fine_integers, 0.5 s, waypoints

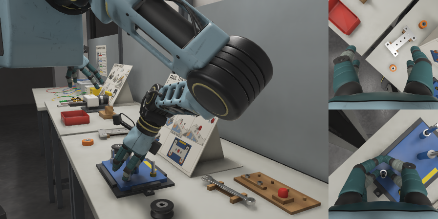R 233 -69 48, -25 44 -86, 86 50 0, 0, tips 19 -5 130, 19 7 130, -19 14 130, -19 -14 130. L 400 424 229, 42 20 -88, 42 -91 0, 112, tips 19 66 131, 19 -66 131, -19 -66 131, -19 66 131. Base. Camera -180 -676 353, 67 72 -19, 73 -68 0
23263,-6867,4815,-13228,-23058,-3628,0,1879,-459,13021,1857,655,13022,-1857,1392,13021,-1857,-1382,13045,39970,42416,22936,-28784,-6369,-7171,11170,1858,6608,13106,1857,-6603,13107,-1857,-6604,13106,-1857,6612,13103,0,0,0

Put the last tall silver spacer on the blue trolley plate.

23290,-6757,4400,-13241,-23052,-3635,940,1879,-1663,13021,1857,1661,13024,-1857,1683,13023,-1857,-1691,13047,39977,42397,22936,-28780,-6367,-7172,11170,1858,6612,13103,1857,-6616,13100,-1857,-6616,13100,-1857,6616,13100,62,-89,-2
